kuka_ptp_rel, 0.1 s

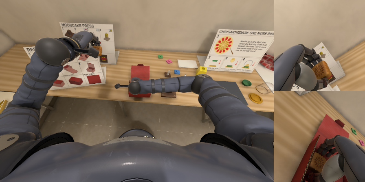R joints 61 16 -98 102 19 -86 98, 486 20 21, 7 0 -100, 100 -5 7, 56, tips 15 9 125, 21 80 125, 4 81 125, -13 82 122, -28 80 109. L joints 41 47 -26 137 28 -87 45, 520 201 321, 47 -5 -88, -88 9 -47, 40, tips 15 -18 124, 21 -73 125, 4 -73 125, -12 -73 121, -27 -71 109. Torso joints 720. Base. Camera 117 0 614, 50 0 -87, 0 -100 0

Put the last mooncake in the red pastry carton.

R: GRIP(58.8)
R: SET_index({index_x 0.0, index_y 1.3, index_z 0.1})
R: SET_little({little_x -0.3, little_y 2.1, little_z 0.1})
L: GRIP(25.4)
